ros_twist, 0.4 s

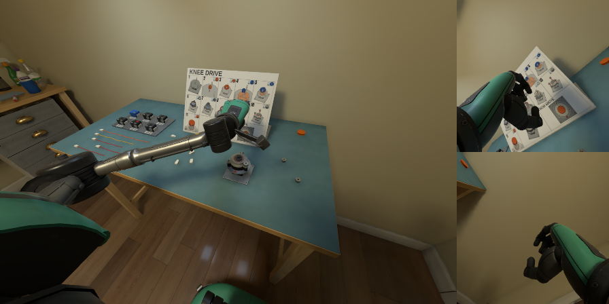R 454 -438 132, 62 -34 -71, 79 23 57, 15, tips 17 26 107, 17 68 108, 6 43 74, -10 40 66, -21 39 60. L 585 176 165, 63 16 -76, -77 7 -63, 18, tips 17 -24 106, 17 -69 108, 7 -43 75, -10 -40 66, -21 -39 60. Base. Head 22 36. Camera 136 33 450, 67 30 -68, 37 -93 -5

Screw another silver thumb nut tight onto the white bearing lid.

right_twist: {linear: {x: 0.000, y: 0.000, z: 0.000}, angular: {x: 0.00, y: 0.00, z: 0.00}}
right_gripper: {position: 0.014}
right_thumb: {thumb_x: 0.000, thumb_y: 0.000, thumb_z: 0.000}
right_index: {index_x: 0.000, index_y: 0.000, index_z: 0.000}
right_middle: {middle_x: 0.000, middle_y: 0.000, middle_z: 0.000}
right_ring: {ring_x: 0.000, ring_y: 0.000, ring_z: 0.000}
right_little: {little_x: 0.000, little_y: 0.000, little_z: 0.000}
left_twist: {linear: {x: 0.061, y: -0.244, z: -0.111}, angular: {x: -0.43, y: 1.06, z: 0.32}}
left_gripper: {position: 0.015}
left_thumb: {thumb_x: -0.002, thumb_y: -0.002, thumb_z: 0.000}
left_index: {index_x: 0.000, index_y: -0.001, index_z: 0.003}
left_middle: {middle_x: 0.000, middle_y: 0.000, middle_z: -0.003}
left_ring: {ring_x: -0.002, ring_y: 0.000, ring_z: 0.002}
left_little: {little_x: 0.000, little_y: 0.000, little_z: -0.003}
cmd_vel: {linear: {x: 0.000, y: 0.000}, angular: {z: 0.000}}
head: {pan: 0.00, tilt: 0.00}
